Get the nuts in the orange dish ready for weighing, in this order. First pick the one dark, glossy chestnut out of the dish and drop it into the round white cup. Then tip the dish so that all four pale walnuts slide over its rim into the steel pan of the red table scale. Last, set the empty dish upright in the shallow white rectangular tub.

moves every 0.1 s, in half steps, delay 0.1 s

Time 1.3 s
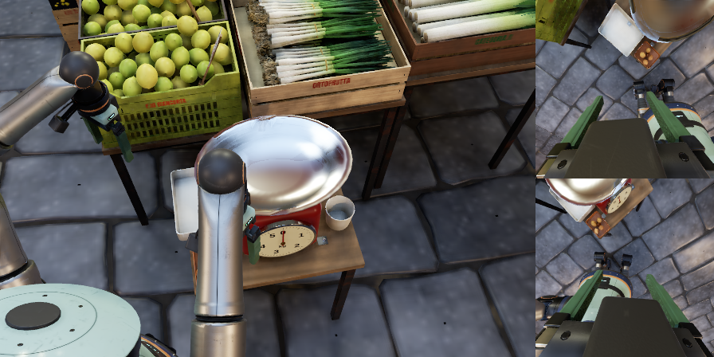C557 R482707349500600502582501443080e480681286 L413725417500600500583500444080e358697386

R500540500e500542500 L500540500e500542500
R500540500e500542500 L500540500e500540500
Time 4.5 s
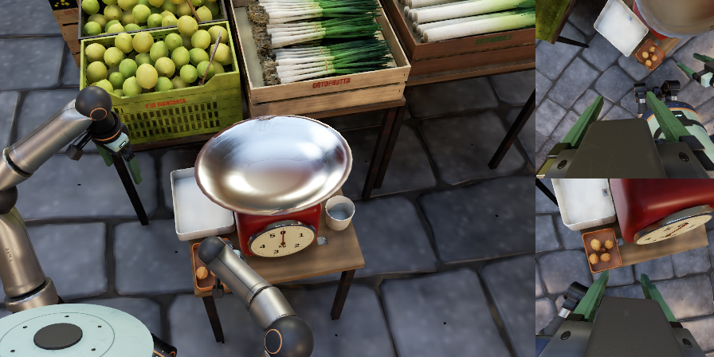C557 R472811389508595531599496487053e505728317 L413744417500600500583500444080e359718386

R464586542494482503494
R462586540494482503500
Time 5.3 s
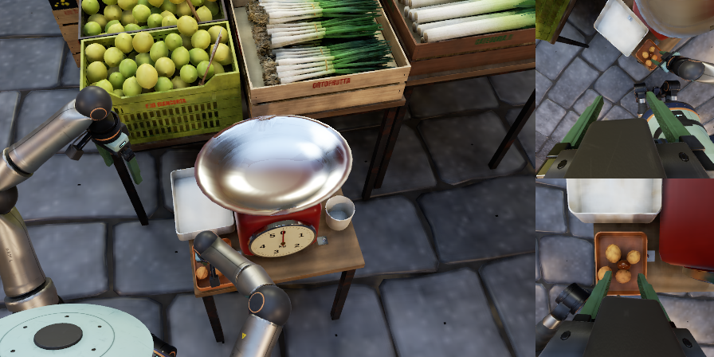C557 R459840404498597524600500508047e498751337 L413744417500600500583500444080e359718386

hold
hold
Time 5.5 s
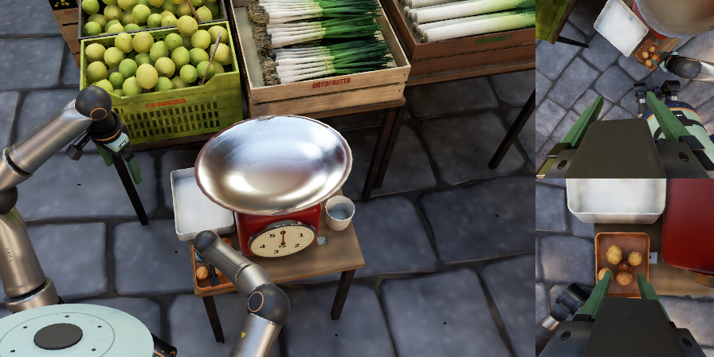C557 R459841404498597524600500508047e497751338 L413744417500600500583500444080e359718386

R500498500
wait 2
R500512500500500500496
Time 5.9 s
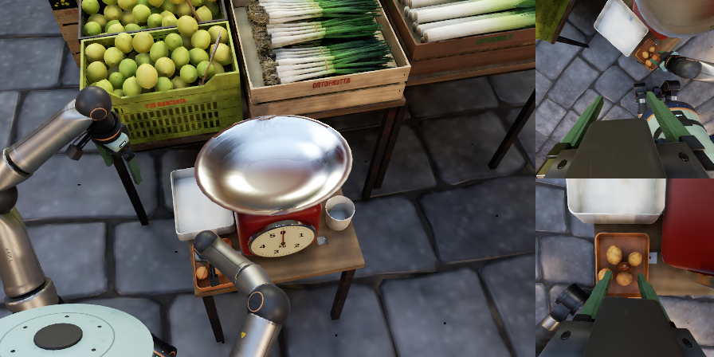C557 R459841404498597524600500508047e497751338 L413744417500600500583500444080e359718386

R502526502
R503536504
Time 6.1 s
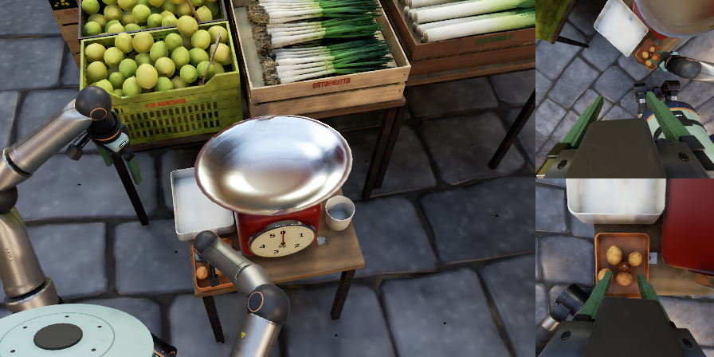C557 R459843404498597524600500508043e497753338 L413744417500600500583500444080e359718386

R501538506
R499536508
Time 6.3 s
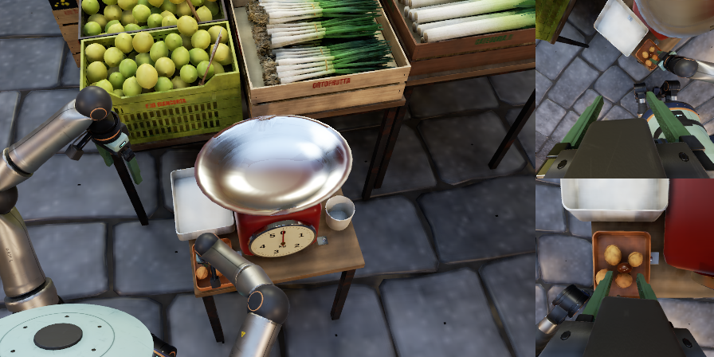C557 R459847405498597524600500508043e497755340 L413744417500600500583500444080e359718386

R499532508
R499524506e501526506
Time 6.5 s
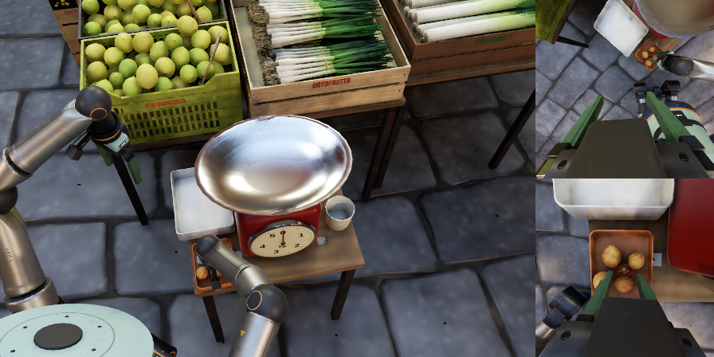C557 R459850405498597524600500508043e496758341 L413744417500600500583500444080e359718386

R499516504e506522501
R500508502e504514501
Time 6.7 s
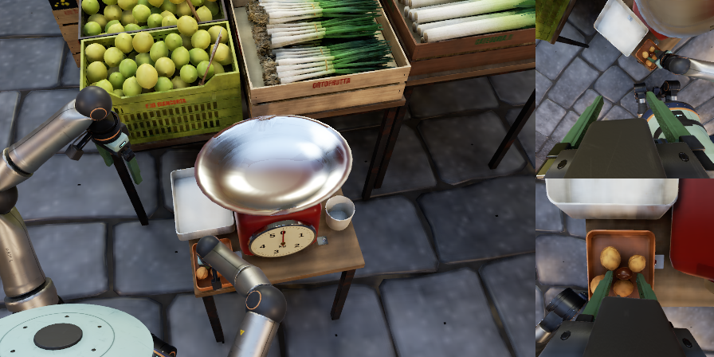C557 R459853406498597524600500508043e497761341 L413744417500600500583500444080e359718386

hold
hold
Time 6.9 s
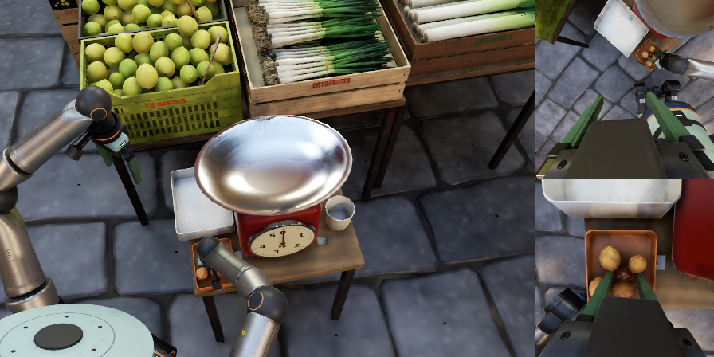C557 R459853406498597524600500508043e497761341 L413744417500600500583500444080e359718386

R500500500500500500460
R500500500500500500460
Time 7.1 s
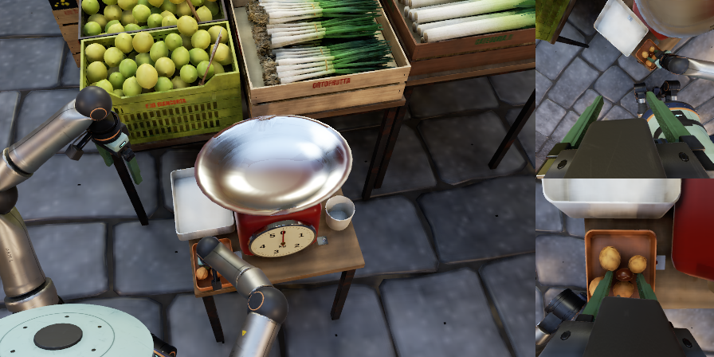C557 R459853406498597524600500508043e497761341 L413744417500600500583500444080e359718386

R500500500500500500460
hold
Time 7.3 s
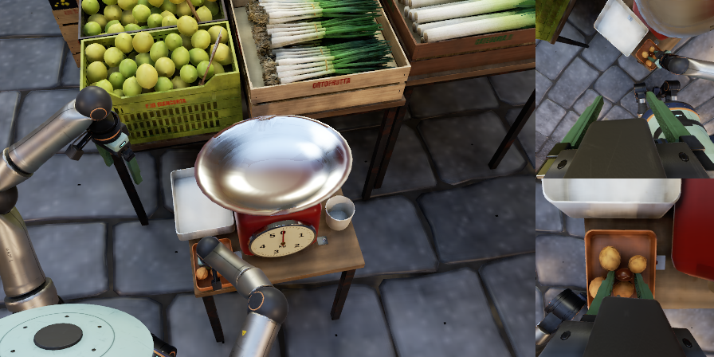C557 R459853406498597524600500508032e497761341 L413744417500600500583500444080e359718386

hold
hold
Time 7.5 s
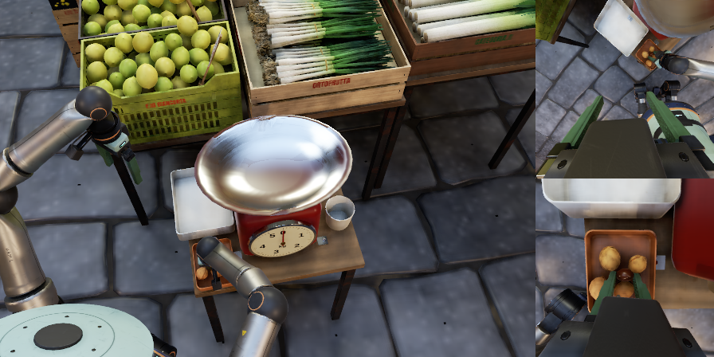C557 R459853406498597524600500508031e497761341 L413744417500600500583500444080e359718386

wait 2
R501478494
R500456488
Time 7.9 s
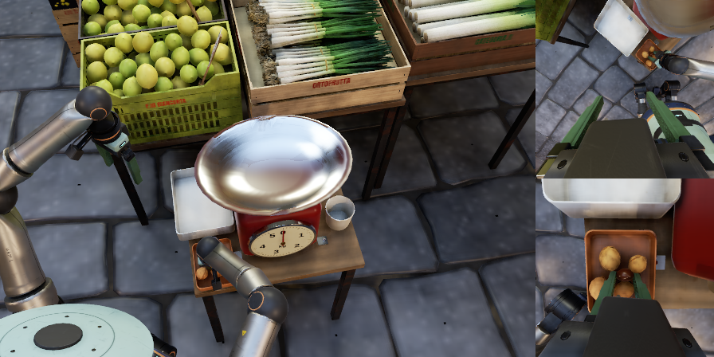C557 R459852406498597524600500508031e497760340 L413744417500600500583500444080e359718386

R502444488
R502446488
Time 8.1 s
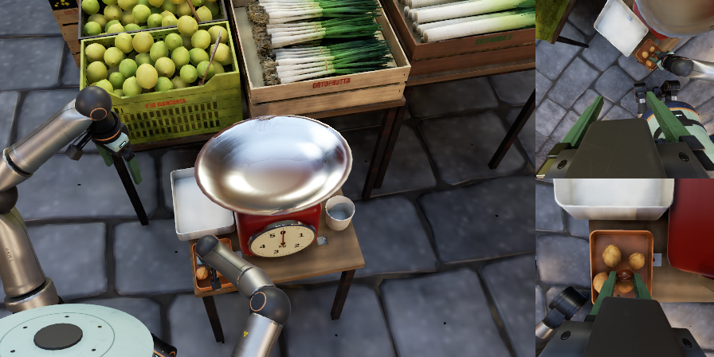C557 R459846404498597524600500508031e499756339 L413744417500600500583500444080e359718386

R500456490
R501468492
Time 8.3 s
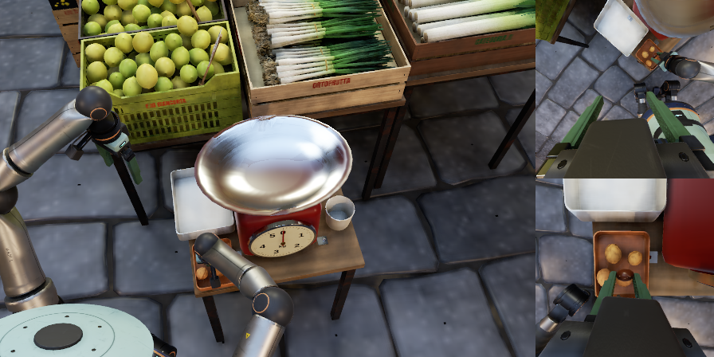C557 R459840403498597524600500508031e500753337 L413744417500600500583500444080e359718386

R501484496
hold
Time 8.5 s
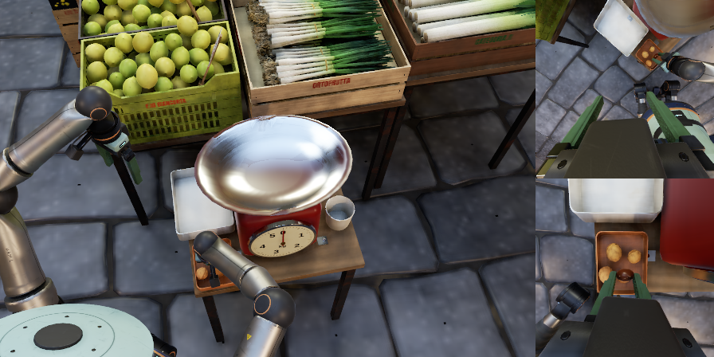C557 R459838402498597524600500508031e500752336 L413744417500600500583500444080e359718386

R500500500
hold
R504500499
R523496494503500495500
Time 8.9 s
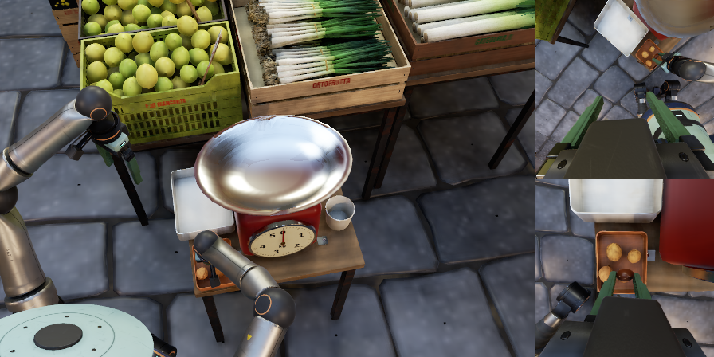C557 R459838402498597524600500508031e501752336 L413744417500600500583500444080e359718386

R549490488509502491500
R572484483510502488500e531462465
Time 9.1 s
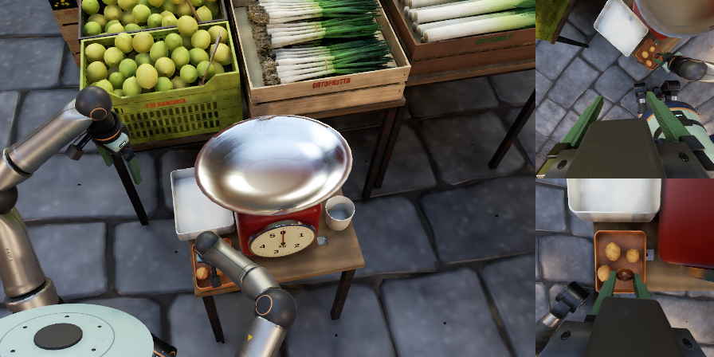C557 R463838402500597526600497508031e503749334 L413744417500600500583500444080e359718386

R586484481512502488500e536462458
R598482481514502486500e539464451
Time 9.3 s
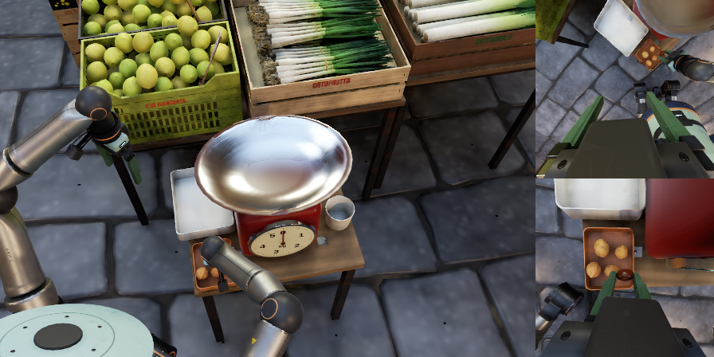C557 R471836400505595530599493507031e507745329 L413744417500600500583500444080e359718386

R603482484516502483500e543474449
R606482494518500485500e559500446
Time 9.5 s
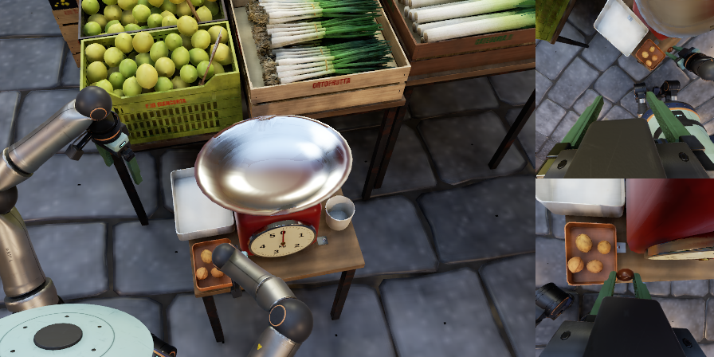C557 R483834397511593536599487506031e512742323 L413744417500600500583500444080e359718386

R606484504520500487500e572526442
R607484514524500486500e570540443
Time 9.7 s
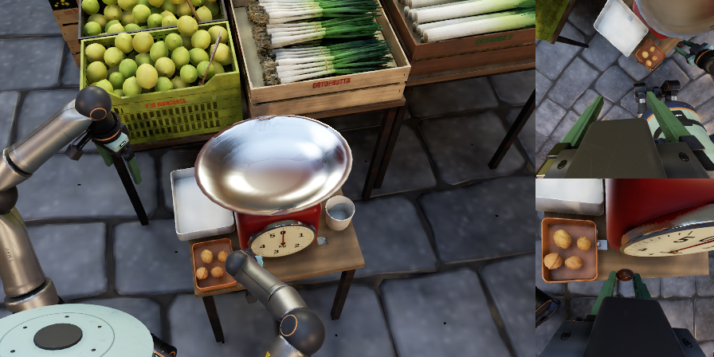C557 R494832397515589542598481505031e520744317 L413744417500600500583500444080e359718386

R607484524526498488500e560542446
R606486530526496488500e543530453
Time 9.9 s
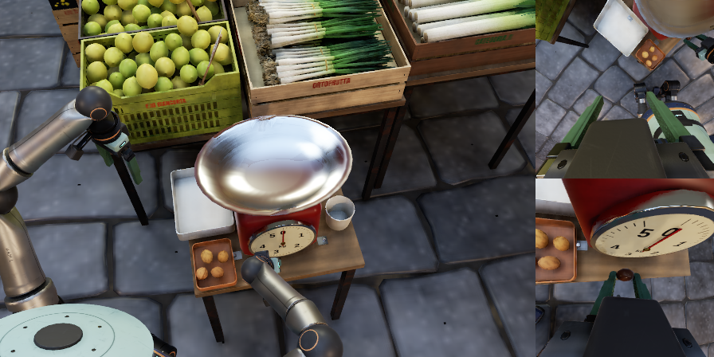C557 R506830399520584551597476503031e526749311 L413744417500600500583500444080e359718386

R606486532528498488500e528518461
R606486532529498489500e527520463
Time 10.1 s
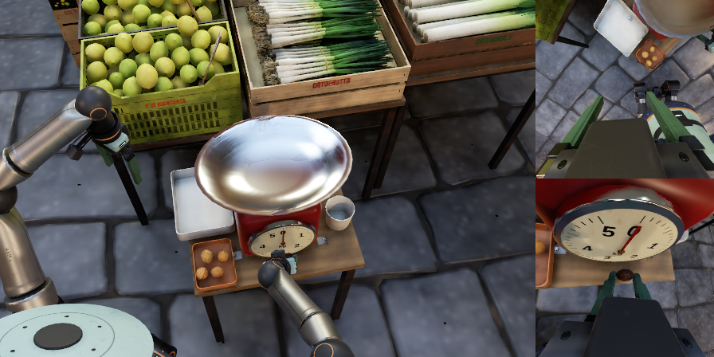C557 R518829402523577559596471502031e530751307 L413744417500600500583500444080e359718386

R604484532527496490500
R601486535527496490500
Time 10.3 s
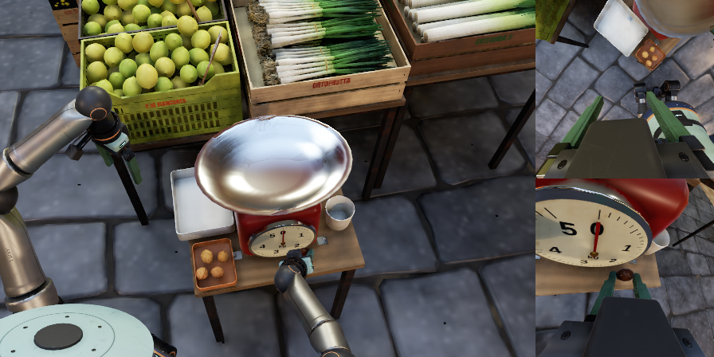C557 R530827406525570567595467499031e533754303 L413744417500600500583500444080e358718386

R590488543527494494500
R574490557528492500500
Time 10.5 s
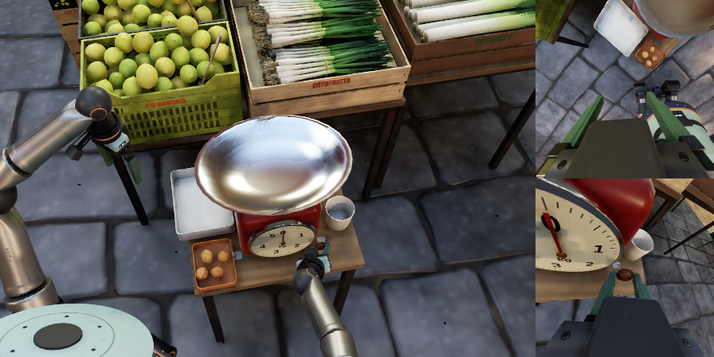C557 R540826409526562574593464498031e535759301 L413744417500600500583500444080e358718386

R558494572527492504500
R536498588524490510500
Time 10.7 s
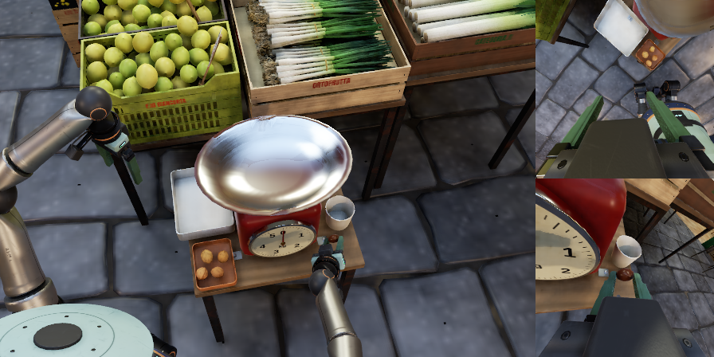C557 R548825416523554581594465497031e534764304 L413744417500600500583500444080e358718386

R521502598523488515500
R510502594521488515500
